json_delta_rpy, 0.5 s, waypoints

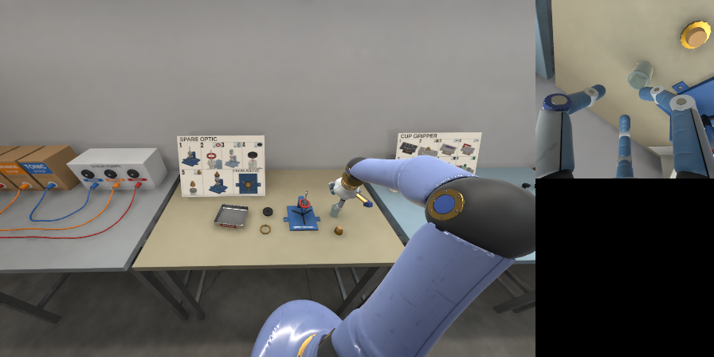R 559 -172 954, 42 -14 -90, -7 98 -19, 53, tips 0 -39 146, 27 16 146, -28 16 146. Base. Camera 26 148 1492, 78 -2 -63, -3 -100 0

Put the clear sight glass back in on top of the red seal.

{"arm": {"position": {"x": -1.0, "y": 0.2, "z": -14.5}, "rotation": {"roll": 0.1, "pitch": 1.0, "yaw": -0.1}, "grip": 0.40, "thumb": {"thumb_x": 0.0, "thumb_y": 1.7, "thumb_z": 0.5}, "index": {"index_x": 4.8, "index_y": 2.4, "index_z": 0.5}, "middle": {"middle_x": -4.1, "middle_y": 2.4, "middle_z": 0.5}}}
